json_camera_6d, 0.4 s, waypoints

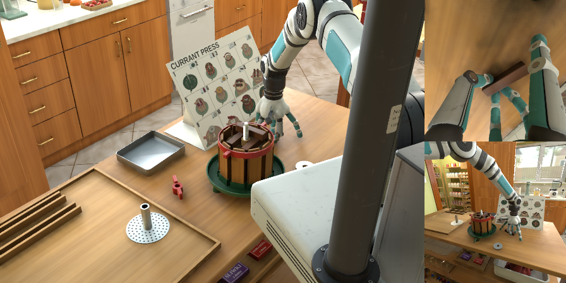R 194 -18 1498, 3 83 56, -38 -51 77, 22, tips 0 -20 147, 95 -31 143, 11 16 146, -10 15 147, -89 -29 145. Base. Camera 847, -3 -83 -56
{"arm": {"position": [0.194, -0.018, 1.498], "rotation": [-0.926, 0.233, -0.296, -0.376, -0.510, 0.774], "gripper": 0.022, "thumb": [0.000, -0.020, 0.147], "index": [0.095, -0.031, 0.143], "middle": [0.011, 0.016, 0.146], "ring": [-0.010, 0.015, 0.147], "little": [-0.089, -0.029, 0.145]}, "base": [0.000, 0.000, 0.000]}

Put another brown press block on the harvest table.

{"arm": {"position": [0.194, -0.017, 1.498], "rotation": [-0.926, 0.233, -0.297, -0.376, -0.510, 0.774], "gripper": 0.039, "thumb": [0.000, -0.027, 0.147], "index": [0.107, -0.035, 0.135], "middle": [0.016, 0.021, 0.146], "ring": [-0.016, 0.023, 0.147], "little": [-0.108, -0.035, 0.133]}, "base": [0.001, 0.000, 0.000]}
